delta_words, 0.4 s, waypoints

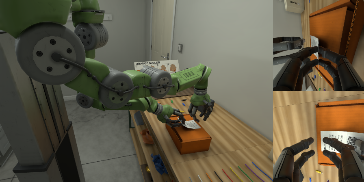R 334 475 681, 13 99 1, -98 13 -15, 21, tips 19 -19 147, 18 19 147, -18 19 146, -18 -18 147. L 230 492 670, 81 57 13, -56 82 -9, 0, tips 18 4 146, 18 -6 146, -18 -5 145, -18 5 146. Base. Camera 1464, -1 42 91, 100 2 0

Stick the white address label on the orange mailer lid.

R left 4 down 32 away 1 tipaway 1 close 1t500500500i500500500m500500501r500500500 L down 1 near 1 tipleft 1t500482490i500526485m500523486r500480489 B500500500
